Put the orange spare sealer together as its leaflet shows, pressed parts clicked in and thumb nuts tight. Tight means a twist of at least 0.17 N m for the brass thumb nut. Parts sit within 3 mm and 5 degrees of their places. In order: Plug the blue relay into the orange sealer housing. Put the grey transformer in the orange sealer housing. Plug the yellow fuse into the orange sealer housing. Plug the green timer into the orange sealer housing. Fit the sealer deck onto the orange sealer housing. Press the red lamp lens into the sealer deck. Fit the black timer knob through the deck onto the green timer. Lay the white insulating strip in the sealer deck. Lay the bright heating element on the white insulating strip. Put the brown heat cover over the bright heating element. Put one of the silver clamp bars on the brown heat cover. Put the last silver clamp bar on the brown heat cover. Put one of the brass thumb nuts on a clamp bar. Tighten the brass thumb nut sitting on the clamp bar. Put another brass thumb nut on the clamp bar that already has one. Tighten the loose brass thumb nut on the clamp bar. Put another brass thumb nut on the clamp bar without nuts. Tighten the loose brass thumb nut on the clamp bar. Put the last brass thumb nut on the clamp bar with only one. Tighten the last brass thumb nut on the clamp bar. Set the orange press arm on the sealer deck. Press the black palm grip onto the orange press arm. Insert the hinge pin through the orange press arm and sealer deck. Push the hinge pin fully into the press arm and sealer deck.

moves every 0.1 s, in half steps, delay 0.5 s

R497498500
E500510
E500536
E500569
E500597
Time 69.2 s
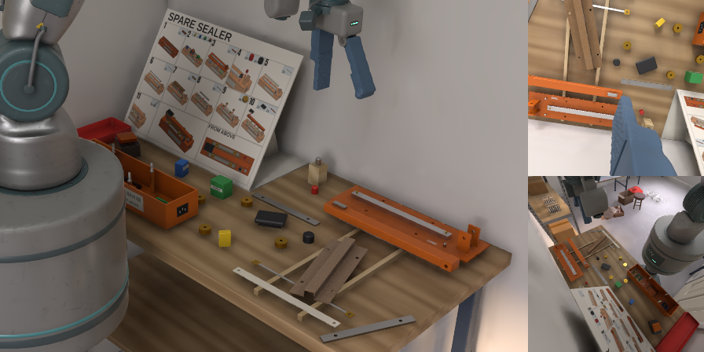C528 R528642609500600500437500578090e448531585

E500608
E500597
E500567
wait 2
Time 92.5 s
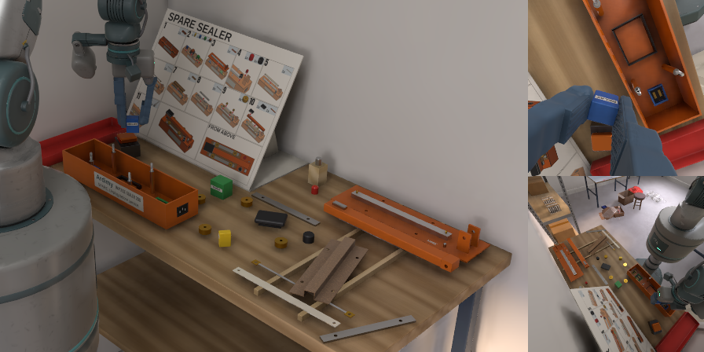C528 R431690668500600500400500498024e417550611

R469500499500534502500
R470500499501534502500
R470502499500534500500
R468508497500534500500
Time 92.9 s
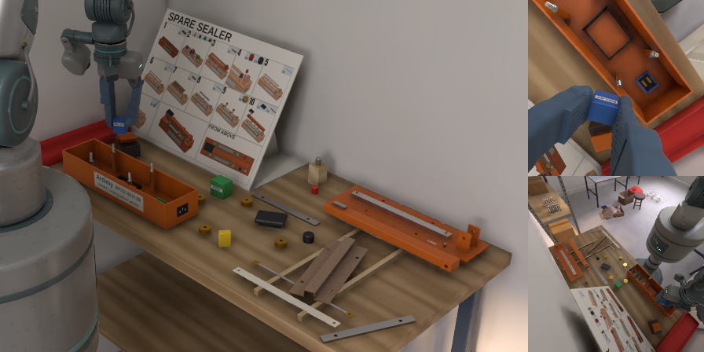C528 R426690668500600500402500520024e414549611

R467518497500532500500
R470534497501530502500
R473550497500526500500
R482554496500518500500
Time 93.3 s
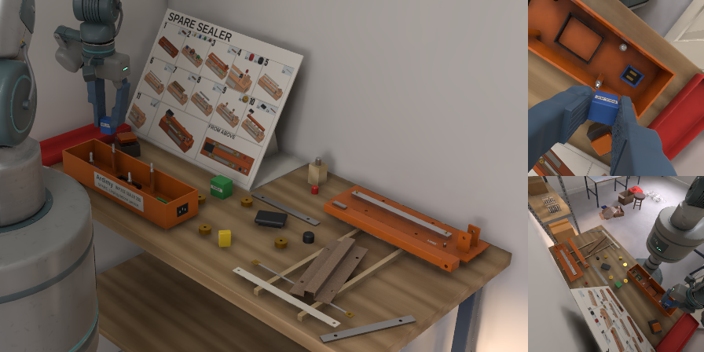C528 R420691668500600500410500544024e411549612

R490548498
R497534497
R499522496
R500510497
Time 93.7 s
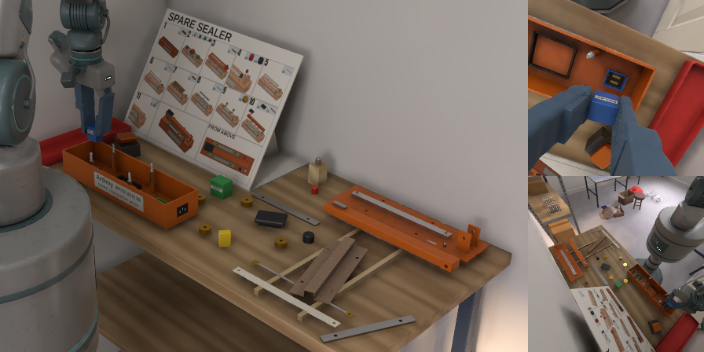C528 R413698668500600500424500565024e407553617

hold
hold
hold
R499500496
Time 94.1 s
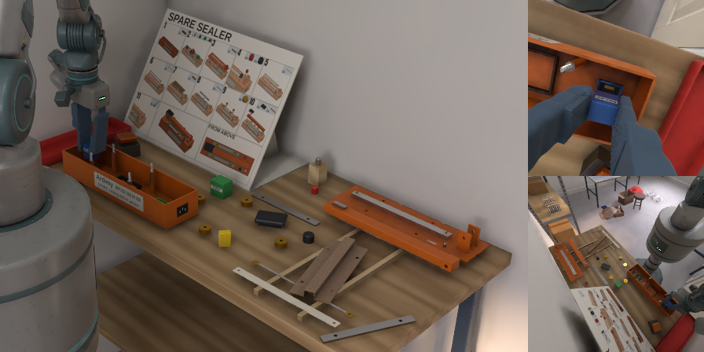C528 R412706668500600500426500567024e407559621

R497502497
R497508497
R497510497
R497512497
R497510497
R500508497
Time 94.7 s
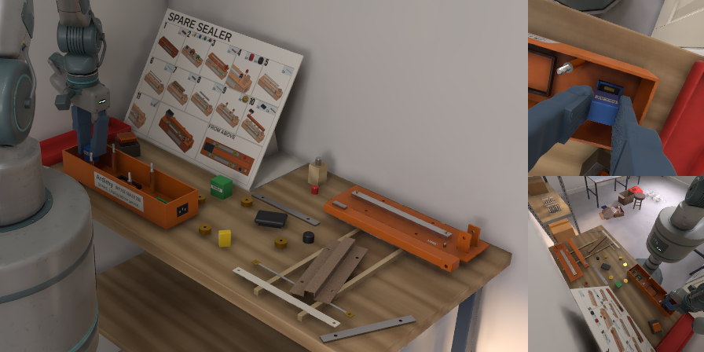C528 R412707668500600500426500567024e407559622

R500506497
hold
hold
hold
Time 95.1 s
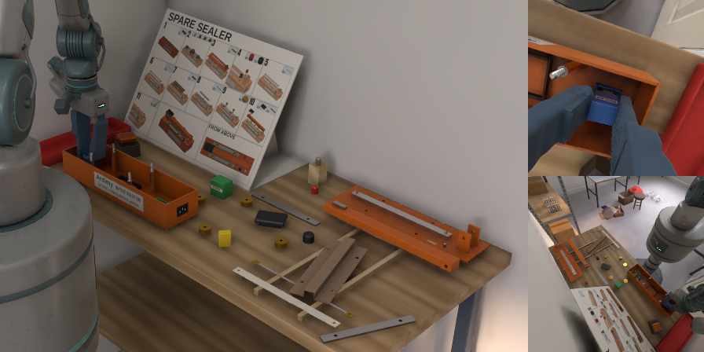C528 R411710668500600500426500567024e407561623

hold
hold
hold
hold
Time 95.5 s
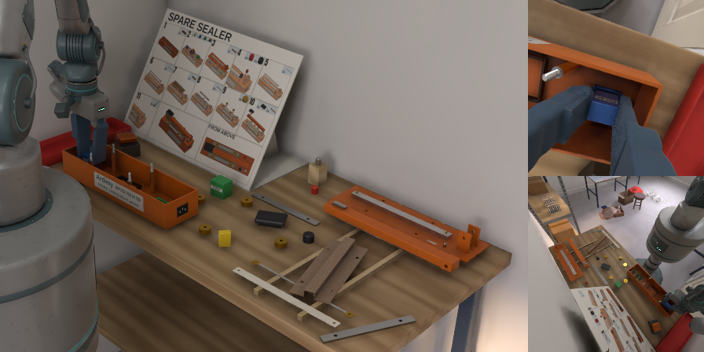C528 R411711668500600500426500567024e407562624

hold
R499500496
hold
R497502494
R497504494
R499504493
R499504493
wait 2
R499504496
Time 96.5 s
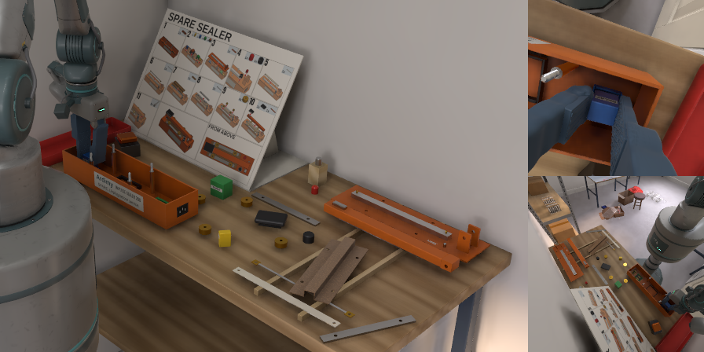C528 R411712668500600501426500567024e407562624

hold
R499506496
R499510496
R499512496
R499512496
R499510496
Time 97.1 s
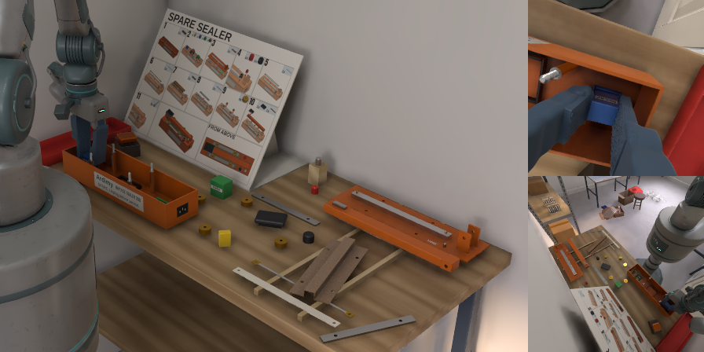C528 R411712668500600500426500567024e407563625

R499514496
R499516496
hold
hold
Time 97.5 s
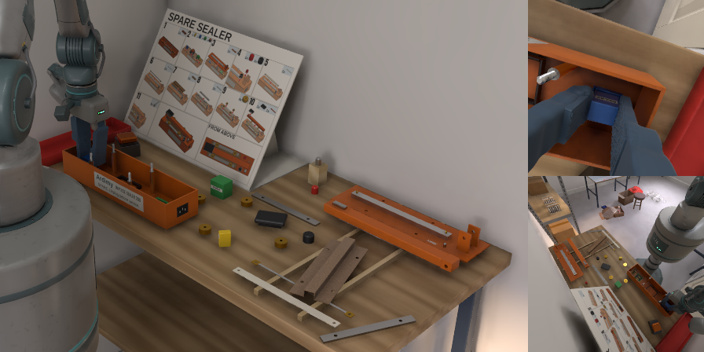C528 R411713668500600500426500567024e407564625

R499518496
R499520496
R499522496
R499524496
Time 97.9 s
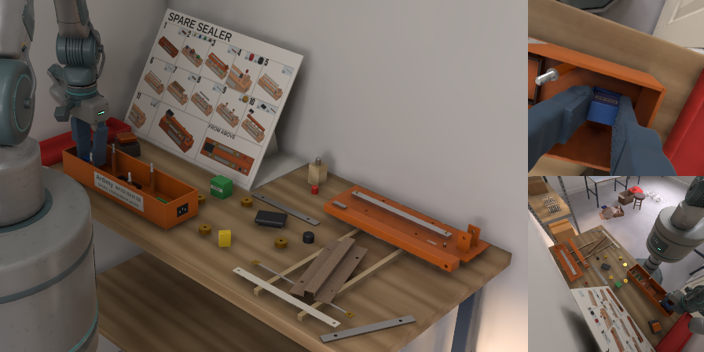C528 R411713668500600500426500567024e407564625

hold
R499526496
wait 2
R499524496
R499520496
R499514496
R499508496
R499502496
R499496496
R499494496
R499492496
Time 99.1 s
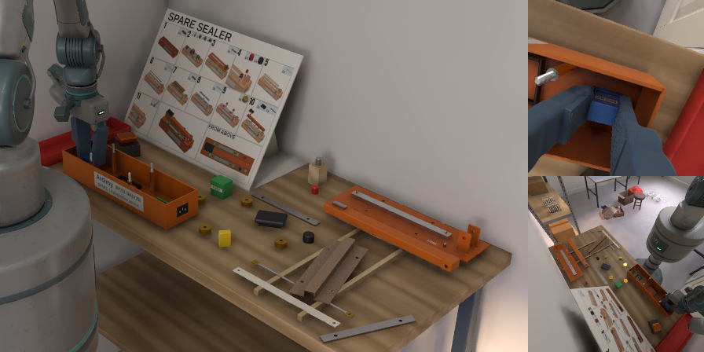C528 R411713668500600500426500567024e407564625

hold
hold
R500492497
hold
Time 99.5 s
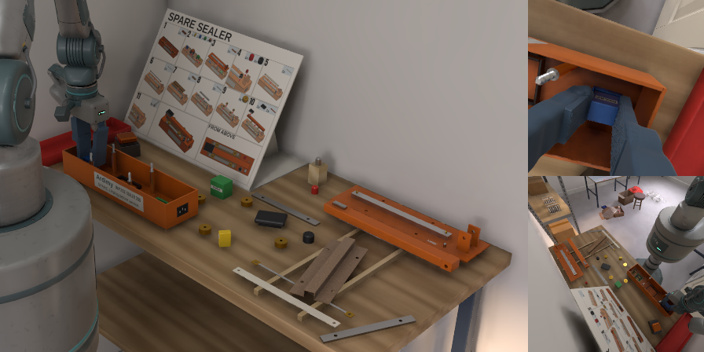C528 R411713668500600500426500567024e407564625

R500492497500502500515
R500496497500502500505
R500498497
hold
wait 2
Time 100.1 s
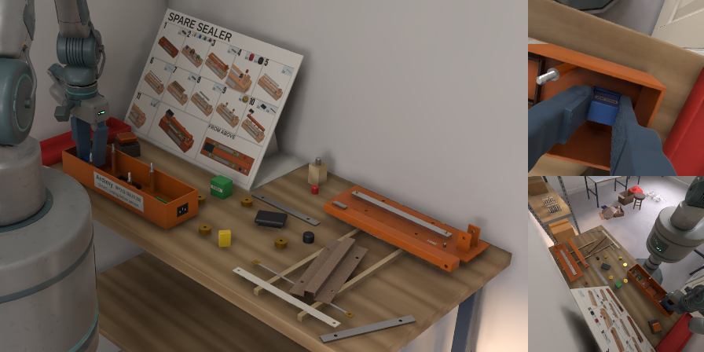C528 R411713668499600500426499567024e407563625

R500494497
R499484499
R499462499
R499442499
R500428497501498499500
R503428497500494500505
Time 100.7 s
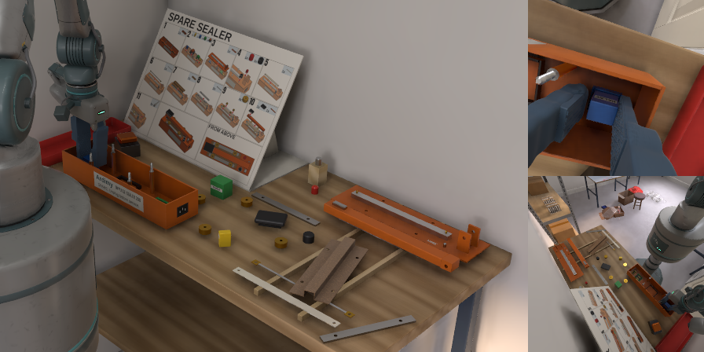C528 R411713668499600500426500568029e407563625

R506446500500484500500
R510468502500472500500
R510486502499466498500
R511492502500466500500
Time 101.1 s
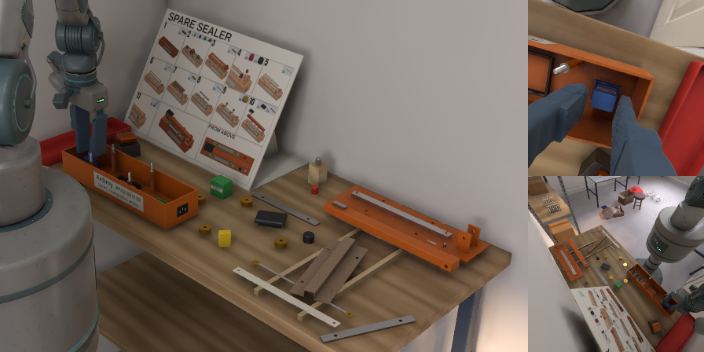C528 R411703668500600501426499567029e406556619

R510494501500466500500
R512494500500464500503
R512494501500464500500
R511496500500466500500
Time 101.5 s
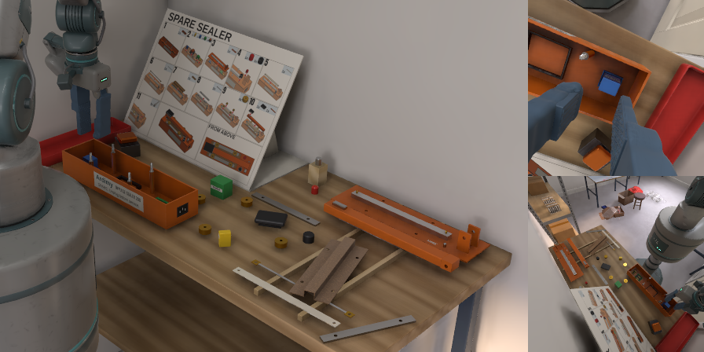C528 R412695669500600500416500554034e407552615

R511496501500466500500
R511496501500466500504
R511496502500466500500
R510496501500466500500
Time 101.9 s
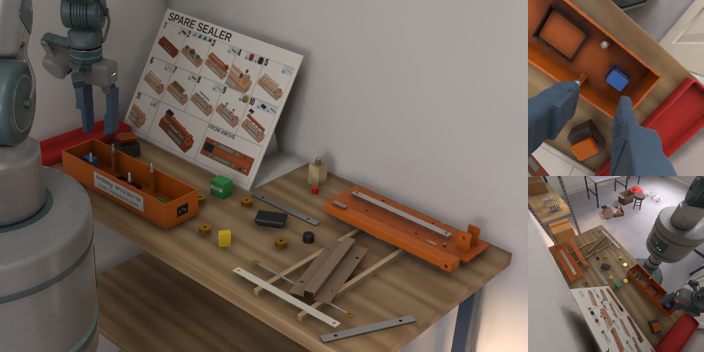C528 R415694670500600500405500531037e408552615

R510496501500466500500
R510496500500466500504
R512498501500466500500
R512498501500464500500
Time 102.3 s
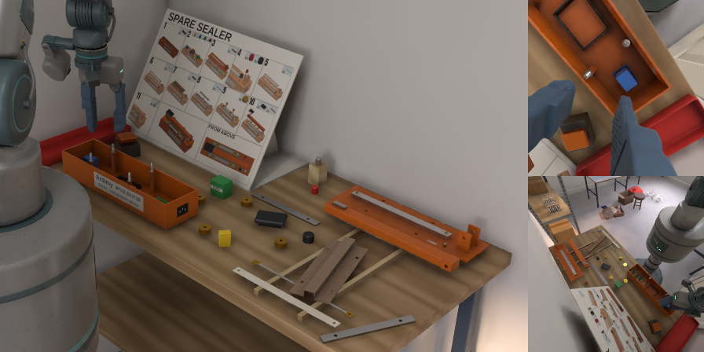C528 R417694670500600500400500506041e409552615

R512496502500464498500
R510496501502466499503
R510496501502466501500
R510498502500466500500
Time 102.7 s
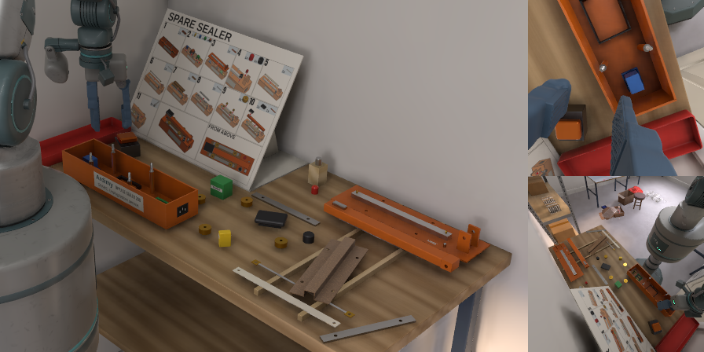C528 R419694671500600500402500481045e411553615

R511498505500466500500
R510498506500466500503
R510498506500466500500
R509500509500466500500
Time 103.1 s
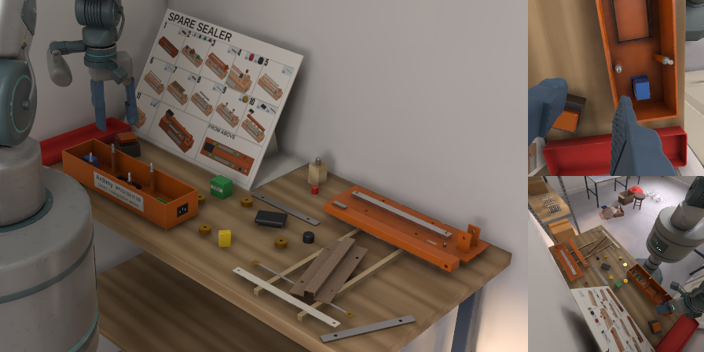C528 R422694672500600501410500457048e412553615

R508500509500466500500
R509500511501466499500
R508500512501464499500
R507502512500464500503
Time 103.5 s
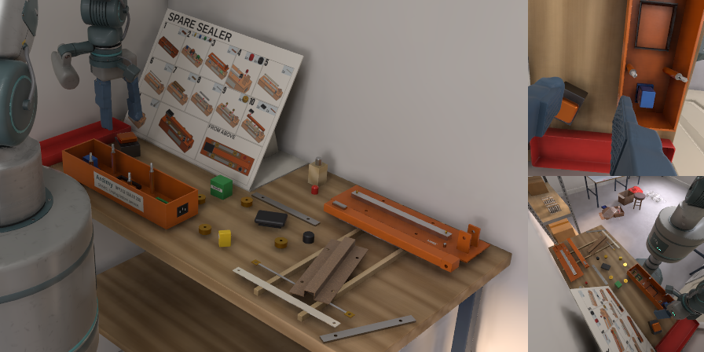C528 R424694674500600500423500436051e413554616

R508502511500466500500
R509502511500466500504
R508500511502466499500
R508500512500466500500
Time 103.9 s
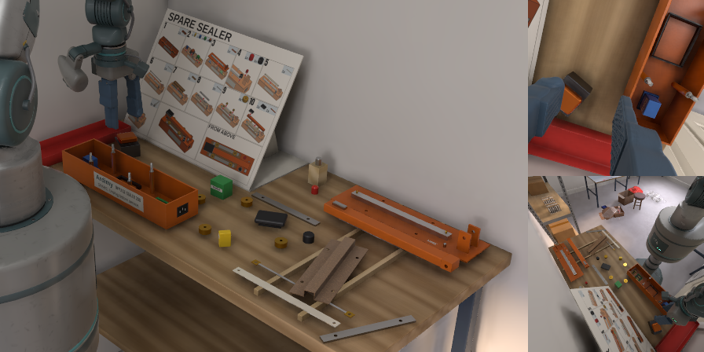C528 R425694676500600500439500421051e414555617

R507500512500466500500
R508502512500466500500
R509502510502466500505
R508500513502466500503
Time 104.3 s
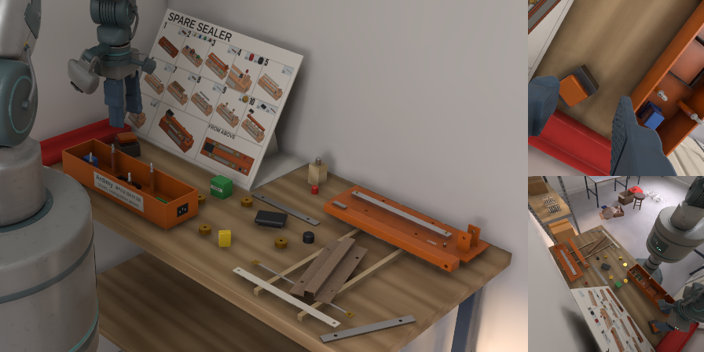C528 R427695679500600500464500407055e415558619

R507500511500466500500
R509502512500466500500
R510504512500466500500
R507508510502464500500
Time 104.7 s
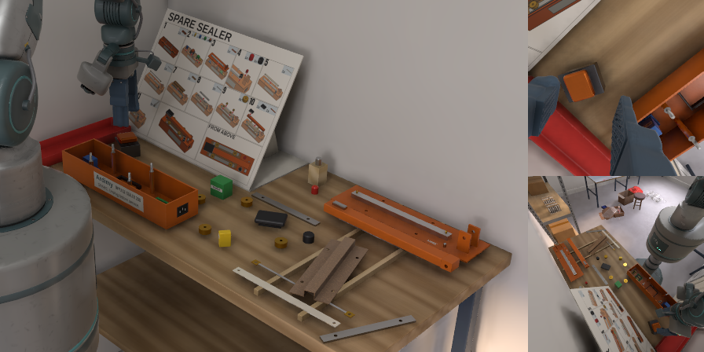C528 R429696682500600500488500401060e416560621

R505518509502464498500
R503530505500466498500
R501536502500474500504
R502532501500482500500
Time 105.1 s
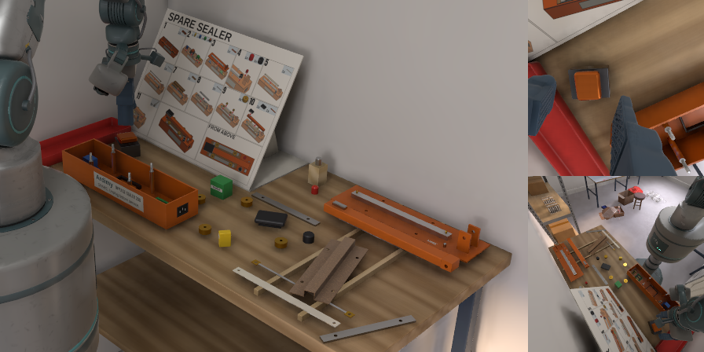C528 R431697685499600500510500400058e417561622

R501518498
hold
hold
hold
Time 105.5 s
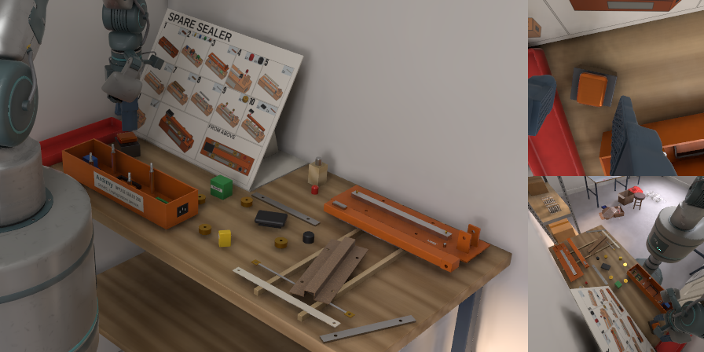C528 R432703687500600500536500407058e418567626

hold
hold
R501504498502498501497
R500512500
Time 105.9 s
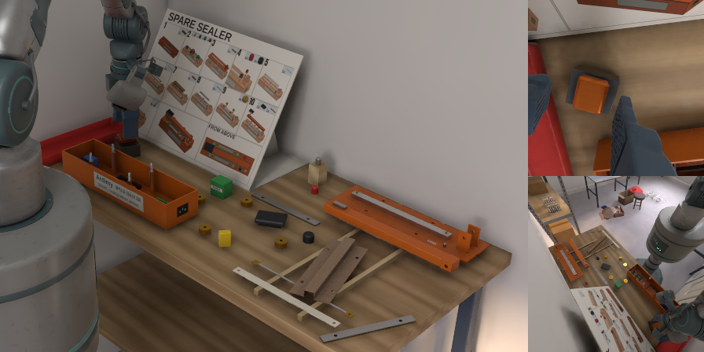C528 R432706687500600500539500408062e418569627

R500522500500500500500
R500528500
R499532497
R500530496
R501522498
R501516498
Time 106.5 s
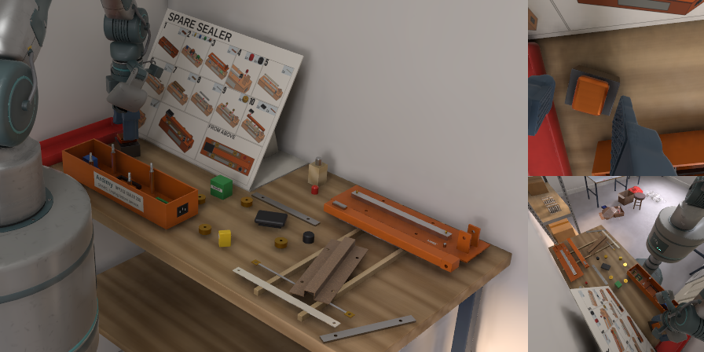C528 R432707687500600500540501408059e418569627

R501506498
hold
hold
hold
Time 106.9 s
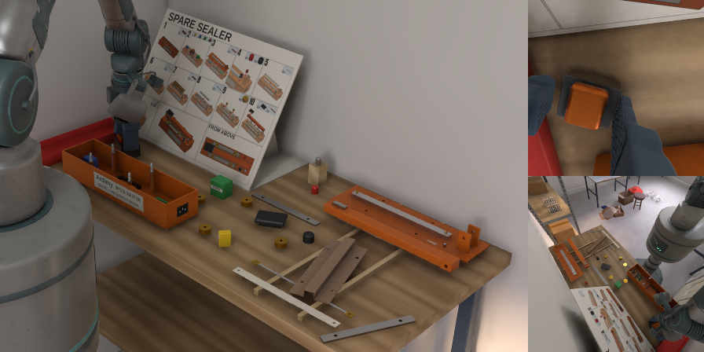C528 R432715687500600500540500408059e419575631

R499498497500500500460
R499498497500500500460
R499498497500500500460
R499498497500500500490
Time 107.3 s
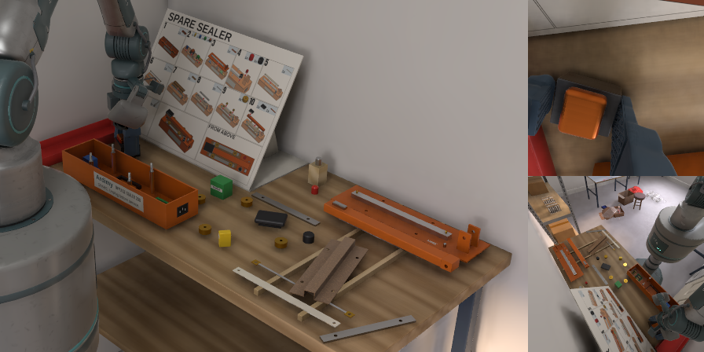C528 R432716688500600500540500408059e419576631

R499498497500500500490
R499498497500500500490
hold
hold
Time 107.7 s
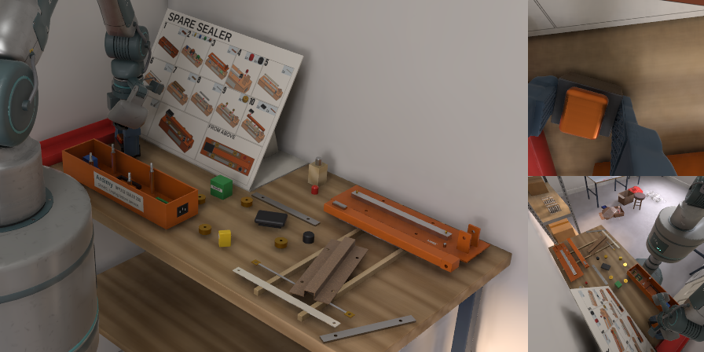C528 R432717688500600500540500408055e419576631

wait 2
R499482497
R500466496
R501444498
R501426498
R502420496
R502424490502498501500
R507436464502490501500
R511444435500482500500
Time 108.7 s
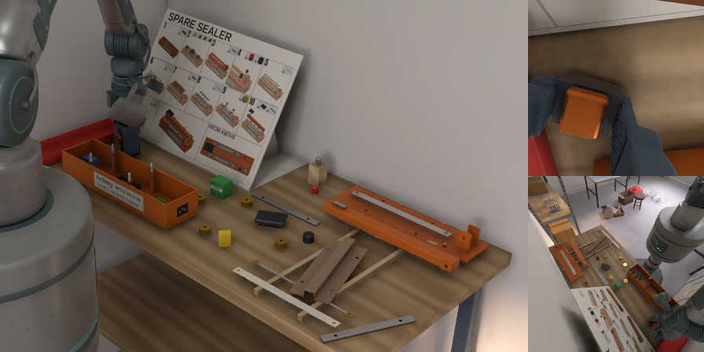C528 R432713687500600499540499408055e419572629

R513458411500476500500
R511472404500474500500
R511486400500474500500
R510494399500472500500
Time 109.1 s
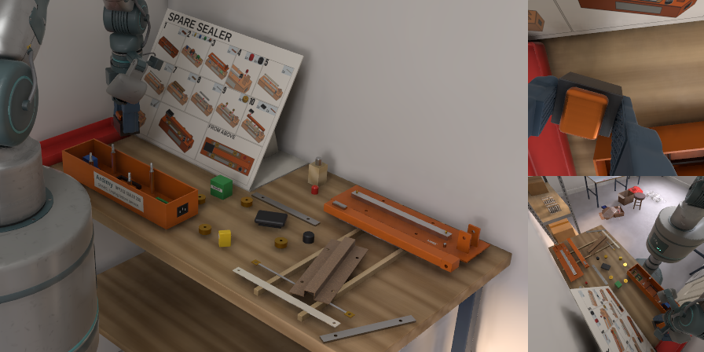C528 R432699686500600500541500409055e418562622

R511496398500472500500
R510498401500474500500
R507512423500480500500
R503530450499486501500
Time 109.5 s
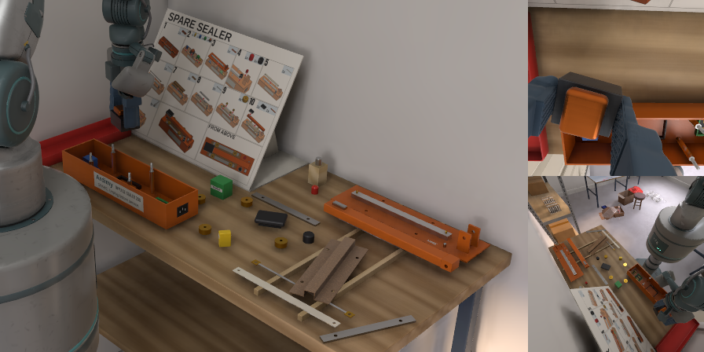C528 R435692668500600500556500417055e419551611

R503544477
R500548492
R497546497
R497542497
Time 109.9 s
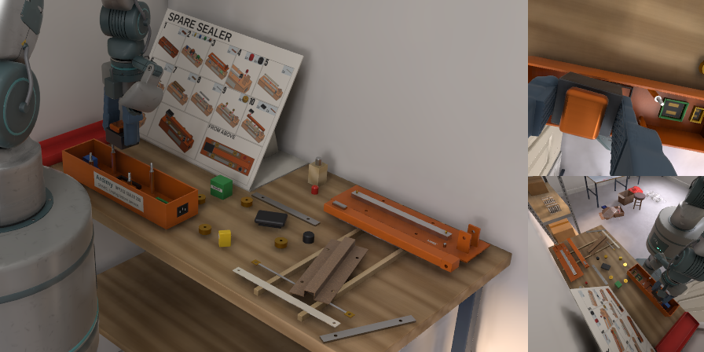C528 R437693648500600501571500429055e422545604

R499532499
R500520497
R500506497
hold
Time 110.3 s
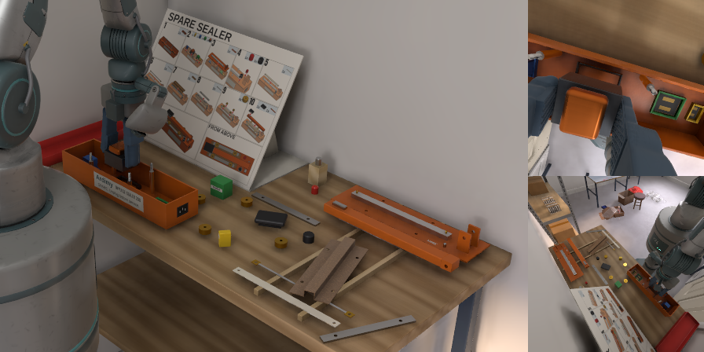C528 R438703644500600499574500432055e425552611

R499494499
hold
hold
hold
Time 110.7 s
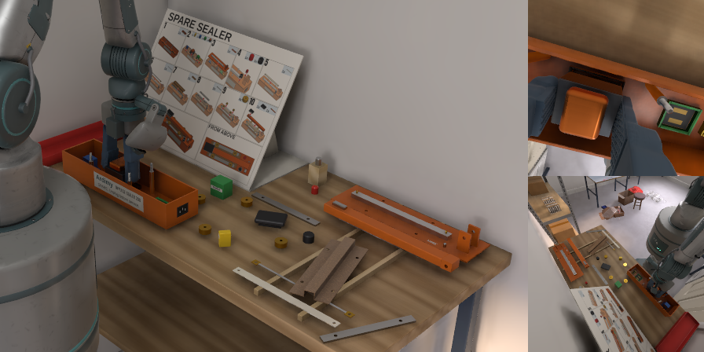C528 R437711644500600500574500432055e426556615

hold
R499496499
R499500499
R499502499
R499504499
R499504499
R499504499
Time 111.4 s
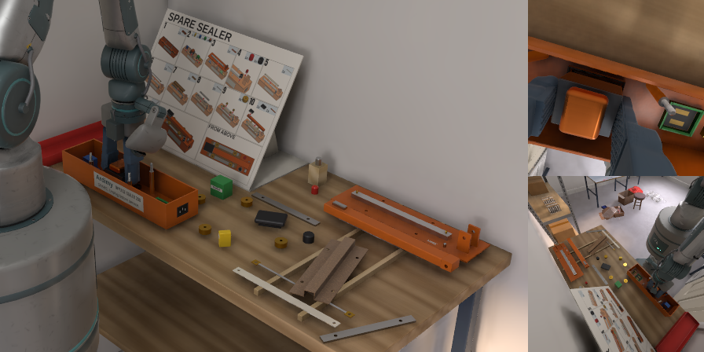C528 R437711644500600500574500432055e426556615

R499502499
R499502499
R499502499
R499504499
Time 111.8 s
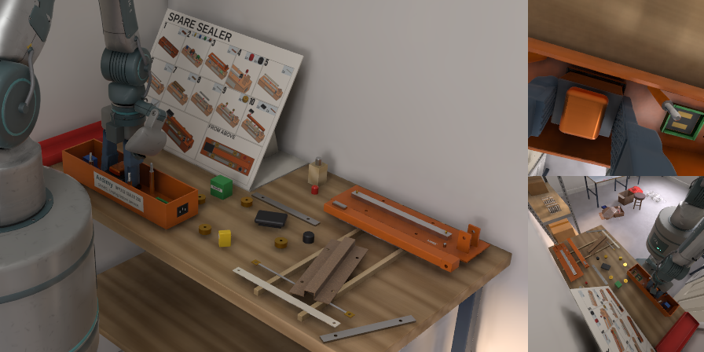C528 R437713645500600500574500432055e427558616

R499508499
R499510499
R499512499
hold
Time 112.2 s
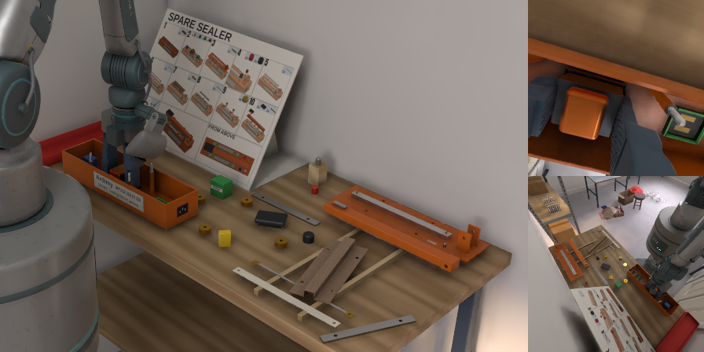C528 R437714645500600500574500432055e427559617

hold
R499514499
R499516499
R499518499
R499520499
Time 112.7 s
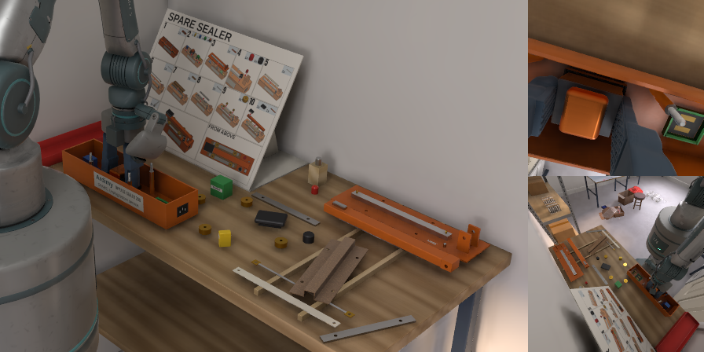C528 R437714645500600500574500432055e427559617

R499522499
R499520499
R499514499
R500508497
R499504499
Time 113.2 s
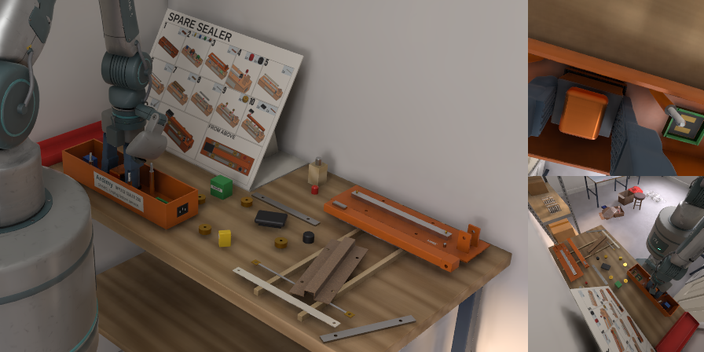C528 R437714645499600500574501433055e427559617

R499498499
R499492499
R499488499
R499486499
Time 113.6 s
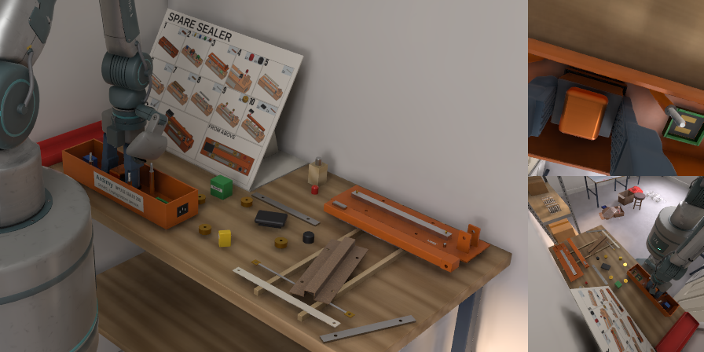C528 R437714645499600501574501433055e427559617

hold
hold
hold
R499492499
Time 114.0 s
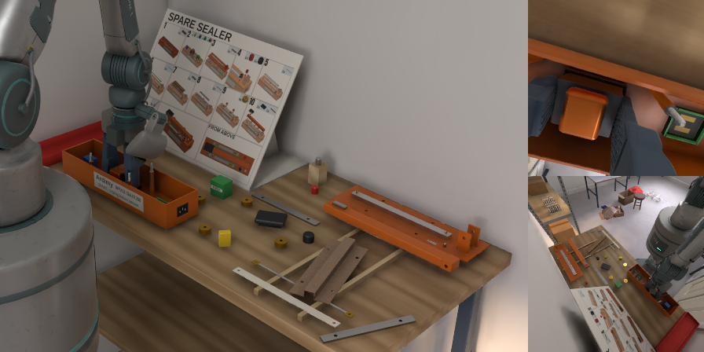C528 R437714645500600499574500433055e427559617

R499488499
R499484499
R499482499
R500484497
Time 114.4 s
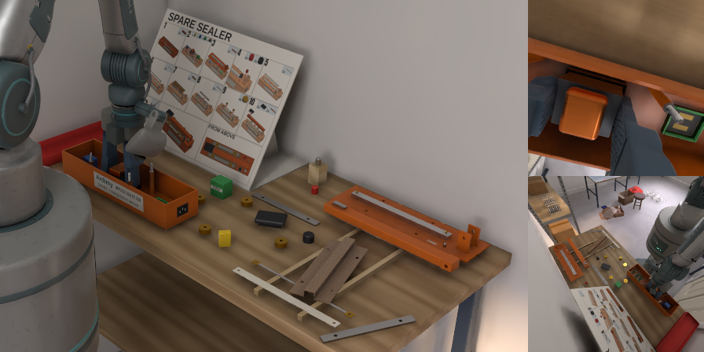C528 R437713645500600500574500432055e426558616

R500488497
R500490497
hold
hold
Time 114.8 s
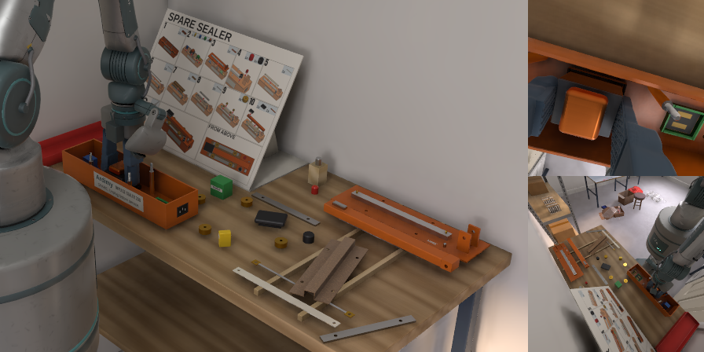C528 R437711645500600500574500432055e426557615

hold
R499496499
R499498499
R500500497
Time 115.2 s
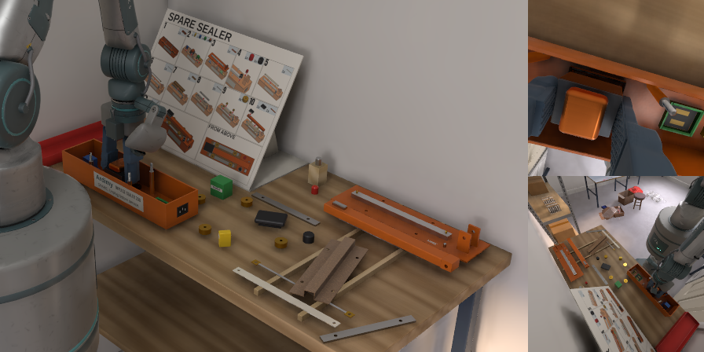C528 R437710645500600500574500432055e426556615

R500502497
R500502497
R499502499
R499502499
R500502497
R499504499
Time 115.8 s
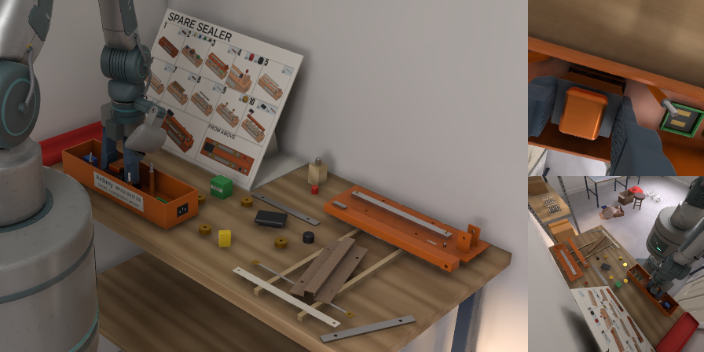C528 R437711645500600500574500432055e426557615

R499500499
hold
hold
R499496499
